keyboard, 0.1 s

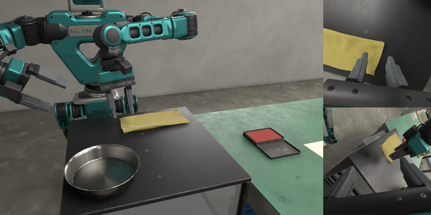R -293 245 619, 74 56 38, 65 -73 -19, 94. L -112 302 636, 14 98 -13, -93 9 -36, 40. Camera 1236, 0 41 91, 100 0 0

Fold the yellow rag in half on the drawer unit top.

L> f1
